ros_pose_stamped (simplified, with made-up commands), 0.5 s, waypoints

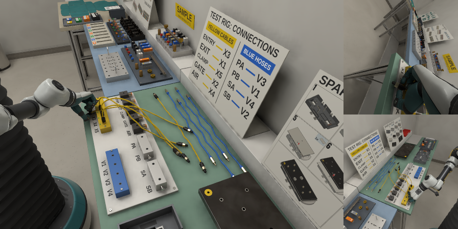R 244 -383 863, 17 -37 -91, 91 42 -1, 9, tips 18 30 106, 18 64 108, 6 43 74, -10 40 66, -21 39 60. Base. Camera -312 -964 1480, 71 29 -64, 38 -92 0
pose: {position: {x: 0.2444, y: -0.3826, z: 0.8630}, orientation: {x: 0.524, y: 0.826, z: -0.115, w: 0.175}}
gripper: {position: 0.0089}
thumb: {thumb_x: 0.0180, thumb_y: 0.0296, thumb_z: 0.1064}
index: {index_x: 0.0175, index_y: 0.0642, index_z: 0.1079}
middle: {middle_x: 0.0058, middle_y: 0.0430, middle_z: 0.0738}
ring: {ring_x: -0.0098, ring_y: 0.0404, ring_z: 0.0658}
little: {little_x: -0.0213, little_y: 0.0392, little_z: 0.0597}
base: {forward: 0.0000, left: 0.0000, turn_left: 0.000}

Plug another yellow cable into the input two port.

pose: {position: {x: 0.2456, y: -0.3830, z: 0.8610}, orientation: {x: 0.524, y: 0.826, z: -0.114, w: 0.175}}
gripper: {position: 0.0017}
thumb: {thumb_x: 0.0180, thumb_y: 0.0346, thumb_z: 0.1064}
index: {index_x: 0.0185, index_y: 0.0592, index_z: 0.1079}
middle: {middle_x: 0.0057, middle_y: 0.0432, middle_z: 0.0742}
ring: {ring_x: -0.0099, ring_y: 0.0403, ring_z: 0.0655}
little: {little_x: -0.0211, little_y: 0.0393, little_z: 0.0597}
base: {forward: -0.0001, left: 0.0003, turn_left: 0.001}
